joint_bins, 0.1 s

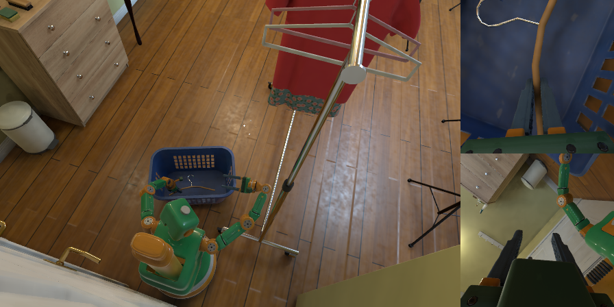R joints 109 43 -73 37 -18 104 -98, 393 -139 586, -6 99 -14, -80 -13 -58, 48. L joints 78 36 -128 57 -54 34 -36, 446 215 59, 19 -23 -95, -66 -75 5, 10. Torso joints 105. Camera -226 -329 1995, 49 13 -86, 31 -95 3

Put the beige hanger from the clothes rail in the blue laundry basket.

128 128 128 128 128 128 128 152 117 123 135 113 132 130 118 0 128
